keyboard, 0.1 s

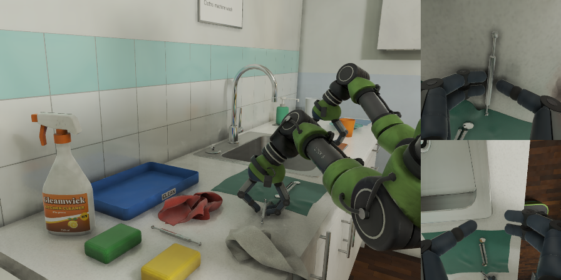R 380 278 1083, 1 100 0, 85 -1 -53, 39, tips 0 -29 130, 12 27 131, -12 27 131. L 137 381 785, -3 100 1, -98 -3 21, 14, tips 0 16 129, 12 -15 130, -12 -15 130. Base. Camera 381, 0 24 97, 100 -1 0

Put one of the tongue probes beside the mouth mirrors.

L> x7 thumb 0 -1 0 index 0 1 0 middle 0 1 0
